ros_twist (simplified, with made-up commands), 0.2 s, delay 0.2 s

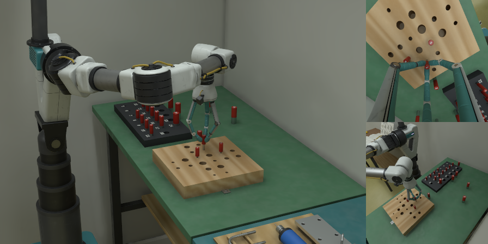R 457 -329 949, -1 -1 -100, -39 92 0, 8, tips 0 -10 199, 9 6 199, -9 5 199. Base. Camera -356 -1986 1819, 37 84 -40, 91 -41 0

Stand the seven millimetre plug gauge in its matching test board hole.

twist: {linear: {x: 0.001, y: -0.004, z: -0.037}, angular: {x: 0.00, y: 0.00, z: 0.00}}
gripper: {position: 0.000}
thumb: {thumb_x: 0.000, thumb_y: 0.000, thumb_z: 0.000}
index: {index_x: 0.000, index_y: 0.000, index_z: 0.000}
middle: {middle_x: 0.000, middle_y: 0.000, middle_z: 0.000}
cmd_vel: {linear: {x: 0.000, y: 0.000}, angular: {z: 0.00}}
